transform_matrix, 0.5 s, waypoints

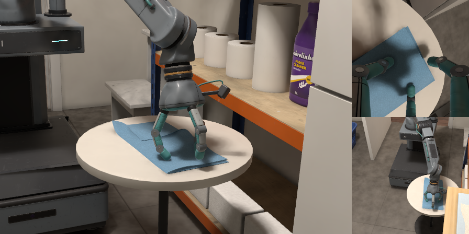R 758 268 488, 30 3 -95, 57 -81 15, 73, tips 0 -44 146, 39 23 147, -37 23 146. Camera 1645 -152 896, -87 38 -32, 39 92 3
matrix: 0.769 0.565 0.300 0.758 0.584 -0.811 0.032 0.268 0.262 0.150 -0.953 0.488; gripper: 0.073; thumb: 0.000 -0.044 0.146; index: 0.039 0.023 0.147; middle: -0.037 0.023 0.146

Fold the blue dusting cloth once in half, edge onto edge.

matrix: 0.786 0.575 0.227 0.679 0.585 -0.810 0.026 0.260 0.199 0.113 -0.974 0.482; gripper: 0.074; thumb: 0.000 -0.045 0.147; middle: -0.039 0.023 0.147
